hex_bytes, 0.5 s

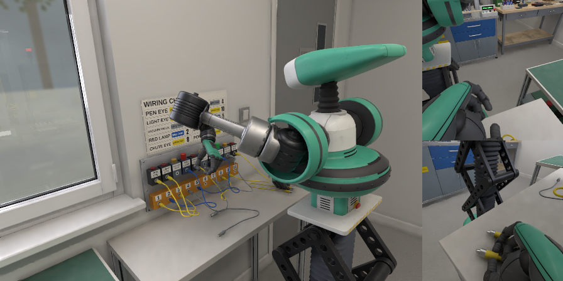R 402 668 1329, 49 85 -20, -37 0 -93, 0, tips 18 37 105, 18 61 107, 6 44 67, -10 40 59, -21 40 54. L -56 387 929, -45 84 -29, -65 -9 75, 13, tips 18 -27 106, 17 -67 107, 7 -43 74, -10 -40 66, -21 -39 59. Base. Camera 666, -1 27 96, 100 5 0

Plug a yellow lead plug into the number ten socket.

8AE80367D8467FD798FFF80481A7F98007E57FC80080D7E37FB8107E47FD80E7E2800800800800800800DDC800800800800800800800800800800800800800800800800800800
